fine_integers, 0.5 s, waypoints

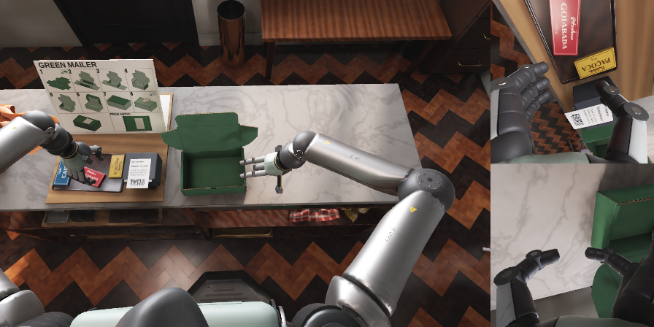R 550 -206 967, 20 21 -96, -4 98 21, 33, tips 0 -26 129, 23 102 129, 0 24 130, -23 102 129. L 574 406 987, 2 -2 -100, 90 -44 3, 66, tips 0 43 145, 23 -40 146, 0 -40 146, -23 -40 146. Base. Camera 156 -100 1940, 40 -2 -92, -4 -100 1
55024,-20635,96708,-282,29161,3104,3281,0,-2612,12894,2303,10210,12898,0,2439,13043,-2303,10242,12936,57354,40634,98724,26404,16511,127,6615,0,4341,14522,2303,-4045,14644,0,-4044,14640,-2303,-4003,14636,0,0,0

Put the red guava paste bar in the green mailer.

55024,-20663,96724,-278,29164,3121,3268,0,-2649,12911,2303,10217,12889,0,2430,13052,-2303,10189,12991,58429,46960,96863,26344,17167,10,7134,0,4566,14533,2303,-4387,14629,0,-4386,14624,-2303,-4380,14680,-4,-2,0
